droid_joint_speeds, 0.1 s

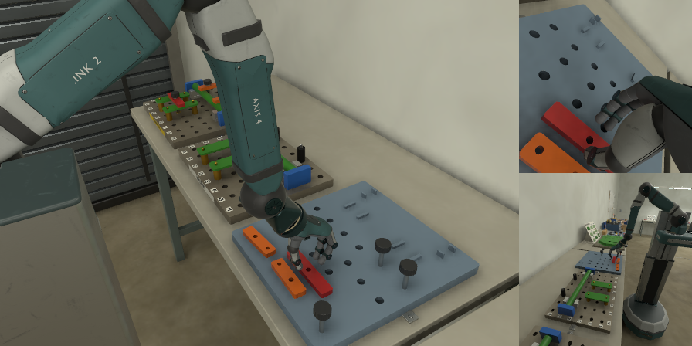R joints 87 52 122 -28 0, 97 -462 912, 0 6 -100, 5 -100 -6, 33, tips 15 23 124, 24 71 125, 7 72 125. Torso joints 814. Base. Camera -432 -145 1529, 77 -32 -54, -42 -91 -6

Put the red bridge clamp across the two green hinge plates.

[0.00, 0.03, -0.01, -0.02, 0.00, 0.64, 0.000, 0.000, 0.000, 0.000, 0.000, 0.000, 0.000, 0.000, 0.000, 0.000, 0.000, 0.000, 0.00]
